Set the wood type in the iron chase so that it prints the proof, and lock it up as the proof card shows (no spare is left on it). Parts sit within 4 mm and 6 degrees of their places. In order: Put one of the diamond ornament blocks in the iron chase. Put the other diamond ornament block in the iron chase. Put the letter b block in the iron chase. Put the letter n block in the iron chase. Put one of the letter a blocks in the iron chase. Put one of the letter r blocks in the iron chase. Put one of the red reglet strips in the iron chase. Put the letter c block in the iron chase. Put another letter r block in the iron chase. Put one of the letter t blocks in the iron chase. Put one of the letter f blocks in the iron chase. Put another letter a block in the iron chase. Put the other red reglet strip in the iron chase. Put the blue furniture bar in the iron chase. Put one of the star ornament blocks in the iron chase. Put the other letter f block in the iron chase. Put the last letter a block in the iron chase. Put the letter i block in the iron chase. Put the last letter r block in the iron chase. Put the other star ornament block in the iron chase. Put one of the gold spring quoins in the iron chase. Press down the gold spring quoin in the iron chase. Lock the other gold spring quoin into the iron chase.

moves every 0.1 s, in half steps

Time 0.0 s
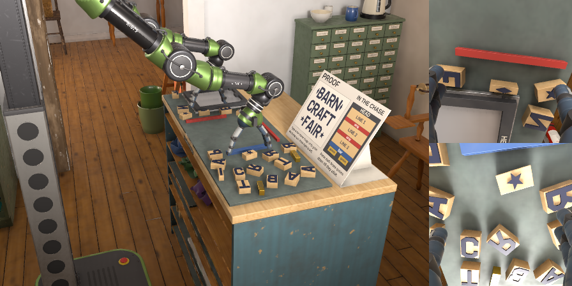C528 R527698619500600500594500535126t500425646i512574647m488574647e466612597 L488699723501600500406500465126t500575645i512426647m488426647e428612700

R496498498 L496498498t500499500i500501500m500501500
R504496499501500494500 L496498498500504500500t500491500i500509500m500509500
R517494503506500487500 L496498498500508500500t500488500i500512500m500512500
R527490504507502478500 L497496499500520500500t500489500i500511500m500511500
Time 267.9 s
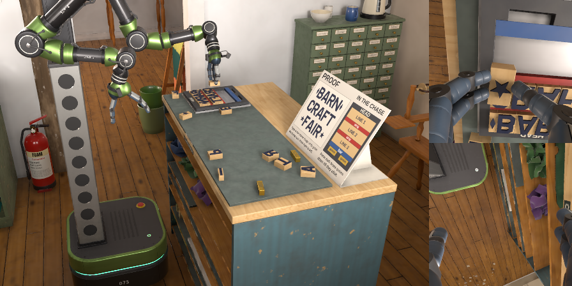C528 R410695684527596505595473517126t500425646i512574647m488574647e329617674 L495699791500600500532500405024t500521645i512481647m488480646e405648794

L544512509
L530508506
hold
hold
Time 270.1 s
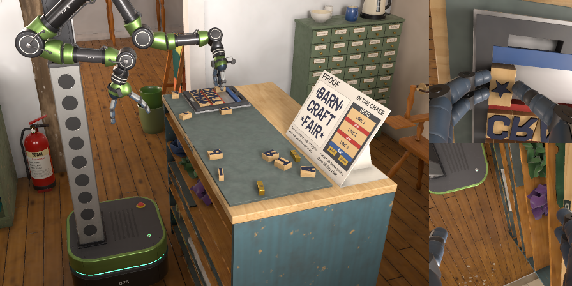C528 R410696684527596505595473517126t500425646i512574647m488574647e329617674 L501707794501600500534500406025t500523645i512481647m488480646e410646796

L497500499t500502500i500497500m500497500
Lt500503500i500496500m500496500
hold
hold
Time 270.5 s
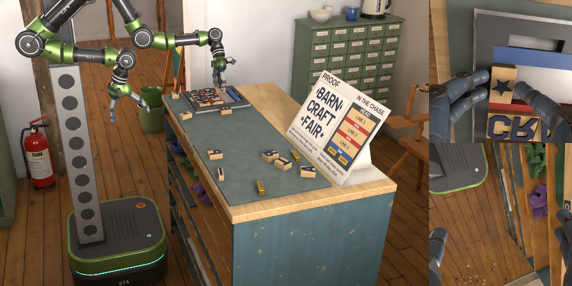C528 R410696684527596505595473517126t500425646i512574647m488574647e329617674 L501707794501600500534500406031t500525646i512478647m488477646e410646796

Li500498500
L497494499
L497484499i500499500
L498470501i500499500
L498456501
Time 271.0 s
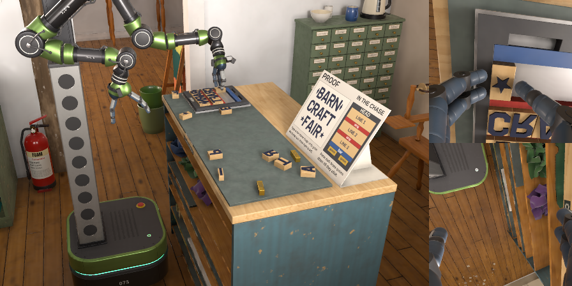C528 R410696684527596505595473517126t500425646i512574647m488574647e329617674 L501705794501600500534500406033t500526646i512476647m488476646e410646795

L493450500m500499500
L483454497500502500500
L467462493500504500500
L443470490500506500500
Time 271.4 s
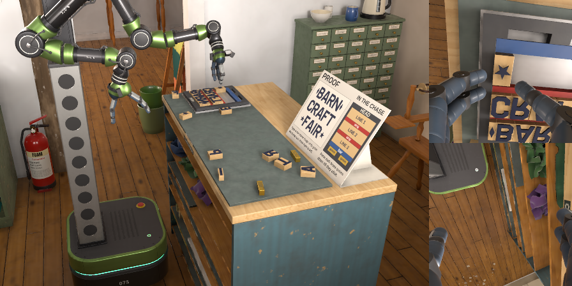C528 R410696684526596505595473517126t500425646i512574647m488574647e329617674 L499698793502600500533500406034t500526646i512475647m488475646e408647795

L414478485500508500500
L387488481500510500500
L369496479501512502500
L360500477501512502500
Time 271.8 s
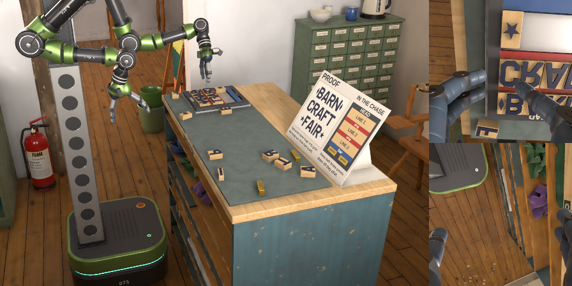C528 R410696684526596505595473517126t500425646i512574647m488574647e329618674 L482695791502600500528500404034t500526646i512475647m488475646e392652792

L359502475501512502500
L362502476499512503500
L372506476499512503500
L388512478499510503500
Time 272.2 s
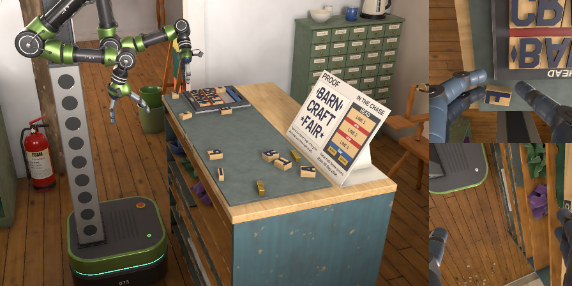C528 R410695684527596505595473517126t500425646i512574647m488574647e329618674 L459695787502600500521500402034t500526646i512475647m488475646e371655789

L414522482501508502500
L442528488501506502500
L465526494
hold
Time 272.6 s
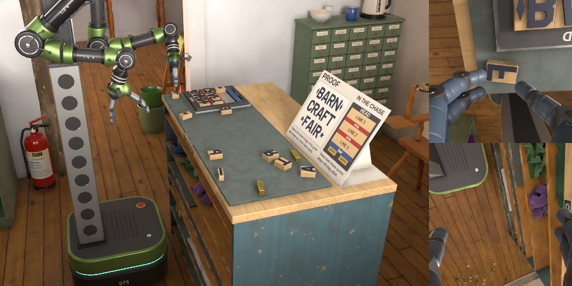C528 R410695684527596505595473517126t500425646i512574647m488574647e329618674 L447699784501600501517501401034t500526646i512475647m488475646e359654787

hold
L500502500
hold
hold
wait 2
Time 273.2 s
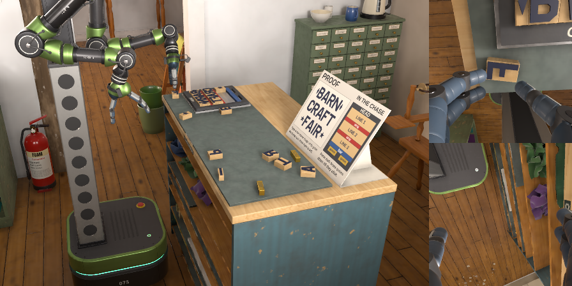C528 R410695684527596505595473517126t500425646i512574647m488574647e329617674 L446700784501600501517501401034t500526646i512475647m488475646e358654786

L502500499
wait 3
L504516499498502501500t500508500i500491500m500492500
L508532497498504501500t500512500i500487500m500487500
L509542499m500489500
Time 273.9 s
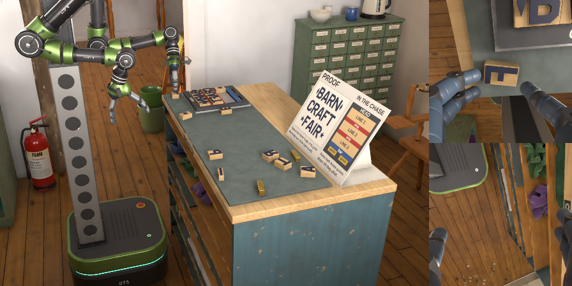C528 R410695684527596505595473517126t500425646i512574647m488574647e329617674 L447704784500600500516500401051t500535646i512466647m488467646e359654787

L504542499t500506500
L500534500
L500526500
L500516500
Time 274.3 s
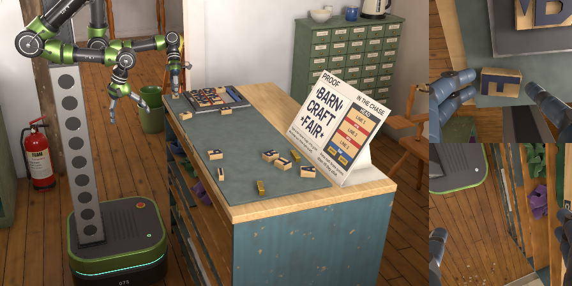C528 R410695684527596505595473517126t500425646i512574647m488574647e329617674 L447709784500600500515500401059t500538646i512463647m488463646e360654787

L500510500
L500506500
hold
hold
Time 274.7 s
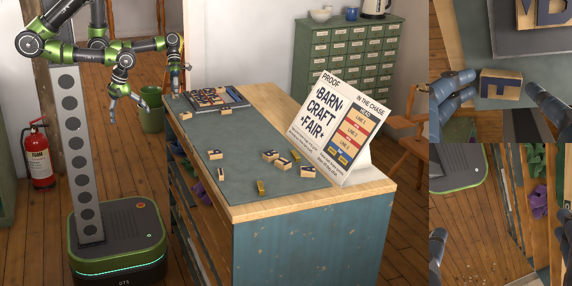C528 R410695684527596505595473517126t500425646i512574647m488574647e329617674 L447710784500600500515500401059t500538646i512463647m488463646e360654787

hold
Lt500496500i500504500m500504500
Lt500495500i500505500m500505500
Lt500495500i500505500
Lt500495500i500505500m500505500
Lt500495500i500505500m500505500
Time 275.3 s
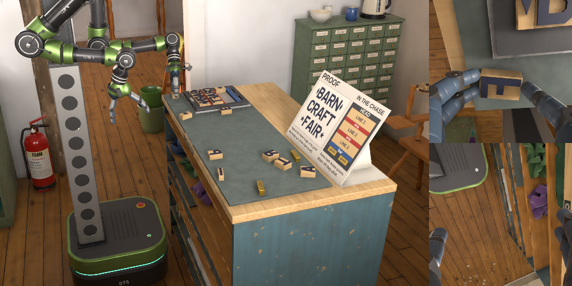C528 R410695684527596505595473517126t500425646i512574647m488574647e329617674 L447710784500600500515500401047t500533646i512468647m488468646e360654787

Lt500499500i500501500m500501500
Lt500495499i500503500m500502500
Lt500491498i500506499m500505499
L500498500t500488497i500509498m500508499
L500490500m500509498
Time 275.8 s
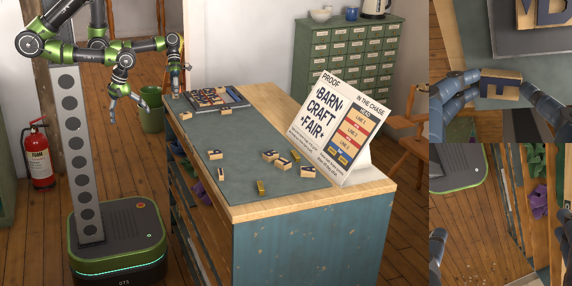C528 R410695684527596505595473517126t500425646i512574647m488574647e329617674 L447710784500600500515500401046t500531645i512468647m488468647e360654787

L500480500t500489497i500510498m500510498
L497464499
L497452499501502497500
L498450501500506488500
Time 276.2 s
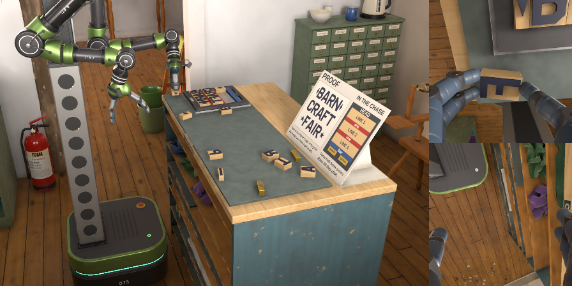C528 R410695684527596505595473517126t500425646i512574647m488574647e329617674 L447706784500600500515500401045t500531645i512469647m488468646e360654787

L503456501500512478500
L507462500500524471500
L513464498502536467500
L519466500507552464500
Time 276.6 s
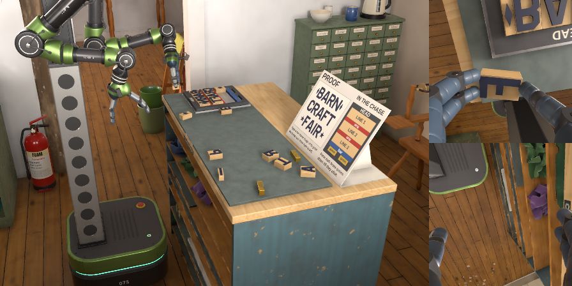C528 R410695684527596505595473517126t500425646i512574647m488574647e329617674 L448698784515599499503499400045t500531645i512469647m488468646e356653786

L526466502513564465500
L530468502519572466500
L533468502523574466500
L532470501527572465500
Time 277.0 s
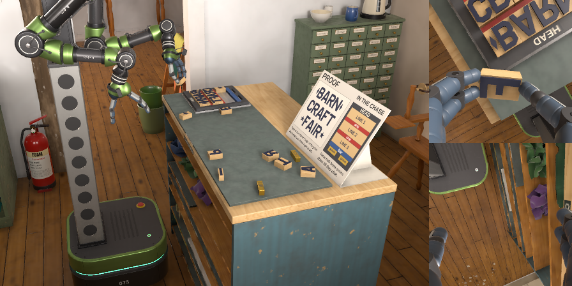C528 R410695684527596505595473517126t500425646i512574647m488574647e329617674 L454692784535593498465512407045t500531645i512469647m488468646e357654786

L529472500530570466500
L529474500535570465500
L529478500537568466500
L531482499541566468500
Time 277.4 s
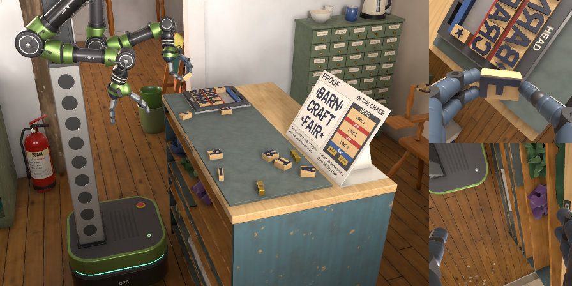C528 R410695684527596505595473517126t500425646i512574647m488574647e329617674 L459688784553585497436538433045t500531645i512469647m488468646e358654787

L532486501543564471500
L532490501546562479500
L533492500547562488500
L533494500550560496500
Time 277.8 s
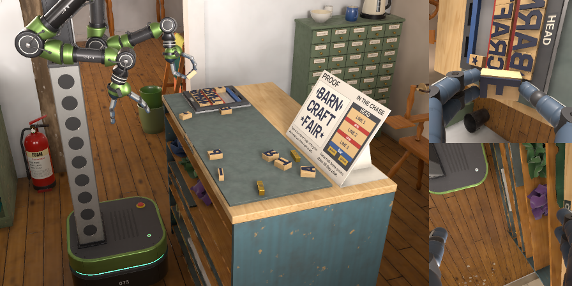C528 R410695684527596505595473517126t500425646i512574647m488574647e329617674 L465686785564577496425560473045t500531645i512469647m488468646e360654788

L533496500549560499500
L534498501549560499500
L532498501549560499500
L532498501549560499500
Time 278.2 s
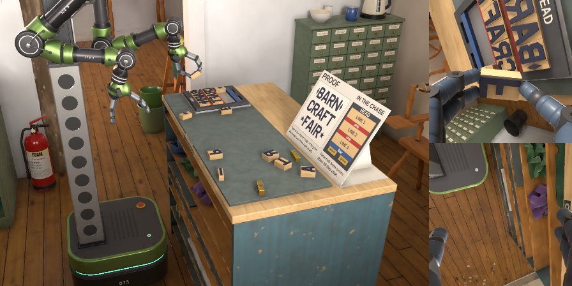C528 R410695684527596505595473517126t500425646i512574647m488574647e329617674 L471685785563578496424563519045t500531645i512469647m488468646e366654789

L532498501549560501500
L534502501548562507500
L536504500546562515500
L537506502544564524500
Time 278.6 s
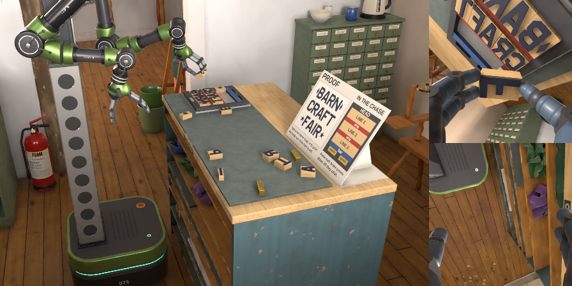C528 R410695684527596505595473517126t500425646i512574647m488574647e329617674 L476686785559581496438549561045t500531645i512469647m488468646e373655788

L537506502543566529500
L537508502541568533500
L536508500536568534500
L536508500532570534500
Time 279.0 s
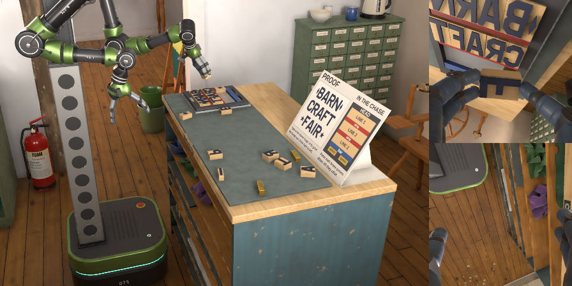C528 R410695684527596505595473517126t500425646i512574647m488574647e329617674 L483687785541591496462521590045t500531645i512469647m488468646e384654786

L534508501528572532500
L534508501524574530500
L534510501520576527500
L535512503518576527500
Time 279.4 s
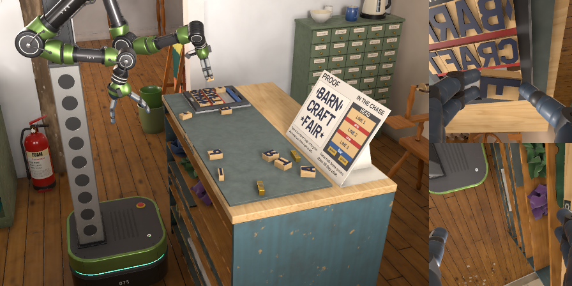C528 R410696684527596505595473517126t500425646i512574647m488574647e329617674 L489689785522597497502503600045t500531645i512469647m488468646e393652784

L535514503514576524500
L534516501512578521500
L532516501509578518500
L532518501505578516500
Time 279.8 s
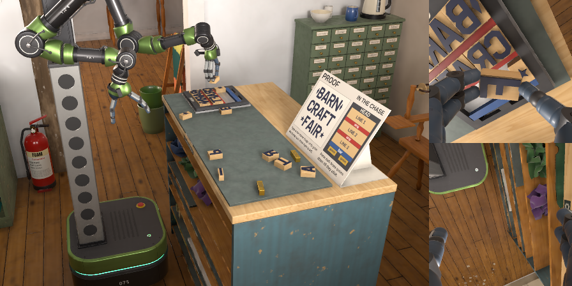C528 R410696684527596505595473517126t500425646i512574647m488574647e329617674 L494692785507600497546499589045t500531645i512469647m488468646e398650784

L533520502503578515500
L533520502500578512500
L532520501499576510500
L527518501497566507500
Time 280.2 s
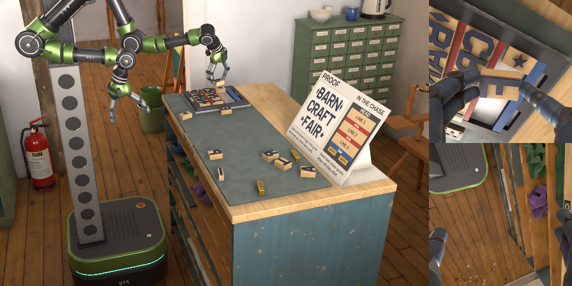C528 R410696684527596505595473517126t500425646i512574647m488574647e329617674 L500696785497600498581504559045t500531645i512469647m488468646e402649785

L524516501497556507500
L518516502498540504500
L511516502498526501500t500490499i500511498m500510498
L506512501
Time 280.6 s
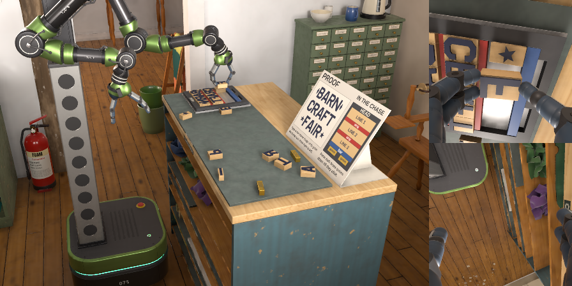C528 R410696684527596505595473517126t500425646i512574647m488574647e329617674 L503699786492600498593508535045t500531645i512469647m488468646e405648786

L500504500499506498500
hold
hold
hold
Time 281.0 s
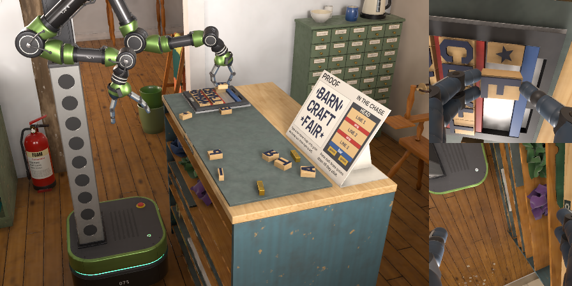C528 R410696684527596505595473517126t500425646i512574647m488574647e329617674 L504700786493600498594507532045t500532646i512469647m488469646e405648786

L500500500
hold
L500502500
L500506500
L500512500501498502500
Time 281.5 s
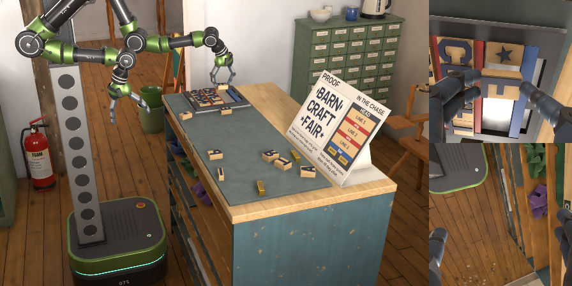C528 R410696684527596505595473517126t500425646i512574647m488574647e329617674 L504700786493600498594507533045t500532646i512469647m488469646e405648786

L500520500
L499522498
L497524499500500500500
L497520502
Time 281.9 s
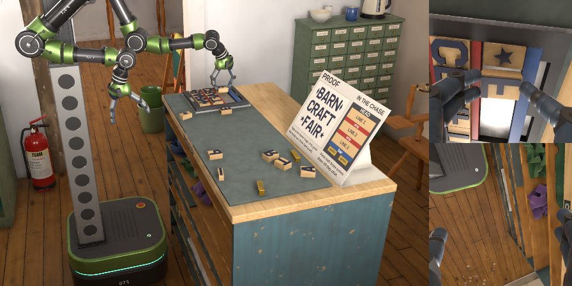C528 R410696684527596505595473517126t500425646i512574647m488574647e329617674 L504704786492600498594508533045t500532646i512469647m488469646e405648786

L496518505
L496514508
hold
hold
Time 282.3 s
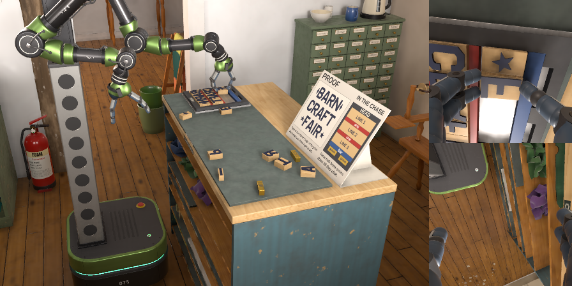C528 R410696684527596505595473517126t500425646i512574647m488574647e329617674 L504707786492600498594508533045t500532646i512469647m488469646e405648787

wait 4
L497498499
hold
hold
hold
Lt500491498i500507498m500507499
Lt500497500i500502500m500502500
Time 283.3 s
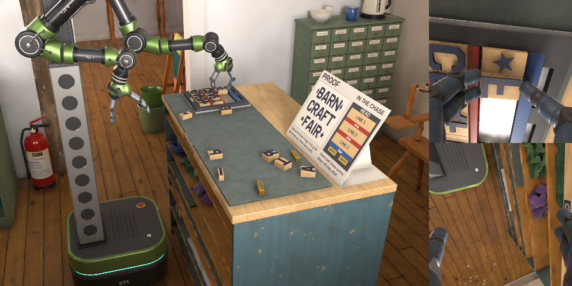C528 R410696684527596505595473517126t500425646i512574647m488574647e329617674 L503707786492600498594508533046t500532646i512469647m488469646e405648787

Lt500501500i500499500m500499500
Lt500502500i500498500m500498500
Lt500503500i500497500m500497500
Lt500504500i500496500m500496500
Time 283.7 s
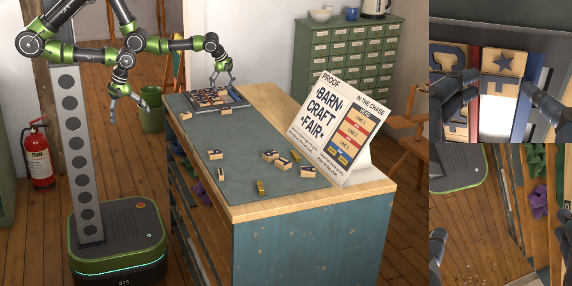C528 R410696684527596505595473517126t500425646i512574647m488574647e329617674 L503707786492600498594508533051t500534646i512466647m488466647e405648787

Li500497500m500498500
hold
L498498501
L498490501
L498478501
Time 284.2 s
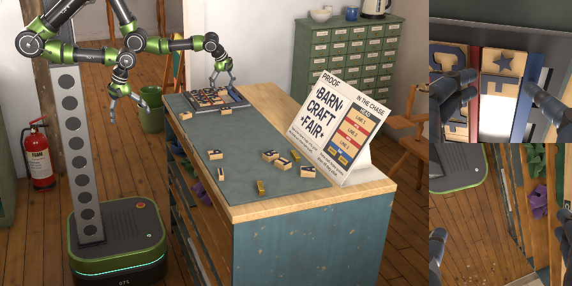C528 R410696684527596505595473517126t500425646i512574647m488574647e329617674 L503706787492600498594508533056t500537646i512464647m488465647e405648787

L498462501
L498450501
L503448493500502500500
L507454481500506500500
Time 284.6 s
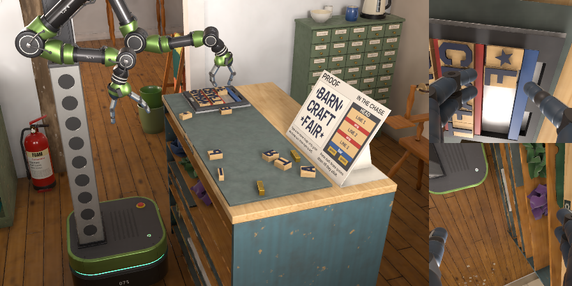C528 R410696684527596505595473517126t500425646i512574647m488574647e329617674 L504699787493600498594508533056t500537646i512464647m488465647e405648787

L516462458499512498500
L525468436501518497500t500500499
L540478409499524496500
L553486388499530496500
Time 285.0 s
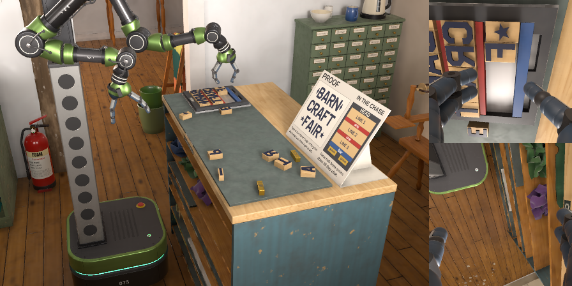C528 R410695684527596505595473517126t500425646i512574647m488574647e329617674 L508694777494600499597506524056t500537645i512464647m488465647e409646784

L558492373499532496500
L559494368501534494500
L556496367500534493500
L553498369500534493500
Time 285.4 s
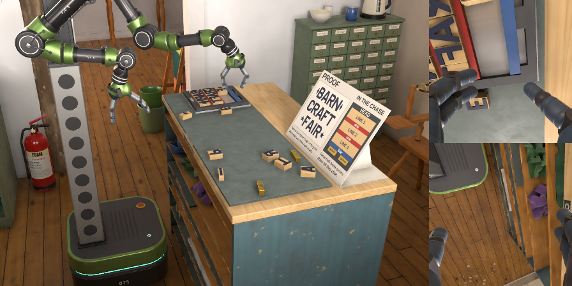C528 R410696684527596505595473517126t500425646i512574647m488574647e329617673 L518693755496600501600504505056t500537645i512464647m488465647e419640776

L547504385498530494500
L540512404499526496500
L530522433499518496500
L518528455499512496500
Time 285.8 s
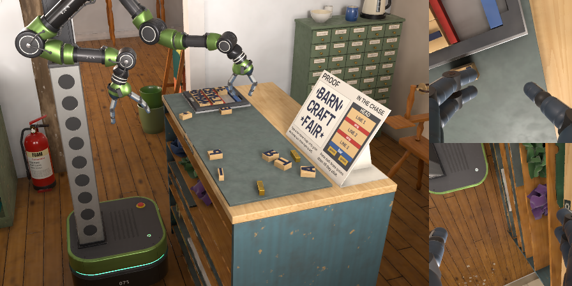C528 R410696684527596505595473517126t500425646i512574647m488574647e329617673 L526695738499600501599502489056t500537645i512464647m488465647e428632768

L509522477499506498500
hold
hold
hold
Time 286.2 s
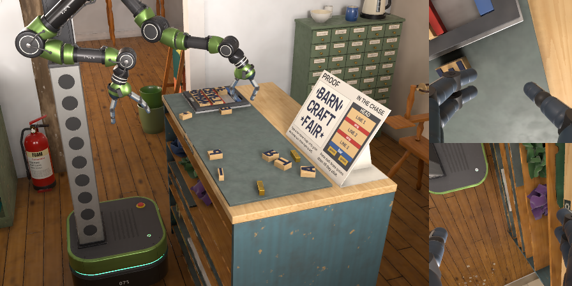C528 R410696684526596505595473517126t500425646i512574647m488574647e329617674 L527698735499600501599501486056t500537645i512464647m488465647e430630766

hold
B500498500
B500494500
B500488500
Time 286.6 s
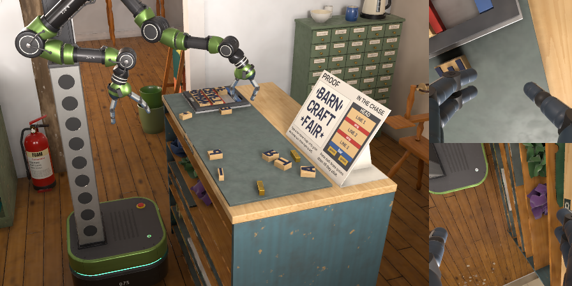C528 R410695683527596505595473517126t500425646i512574647m488574647e329617672 L528698733499600501599501486056t500537645i512464647m488465647e430630765

B500481500
B501474500
B501468500
B501463500
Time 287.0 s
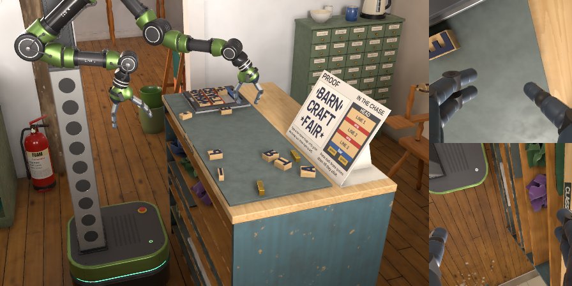C528 R414695671527596505595473517126t500425646i512574647m488574647e332617662 L531698722499600501599501486056t500537645i512464647m488465647e433630755

B501458500
B501453500
B501448500
B501445500
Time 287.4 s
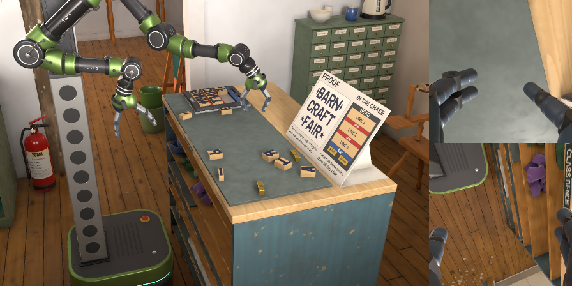C528 R420695653527596505595473517126t500425646i512574647m488574647e339617643 L537698704499600501599501486056t500537645i512464647m488465647e440630736

B501442500
B501439500
B501437500
B501437500
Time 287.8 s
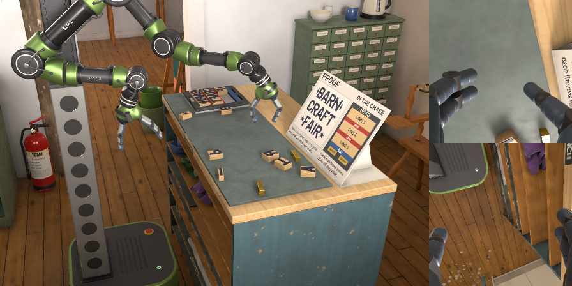C528 R429696624526596505595473517126t500425646i512574647m488574647e347617617 L547698675499600501599501486056t500537645i512464647m488465647e448630710

B501436499
B501436499
B501437500
B501438500
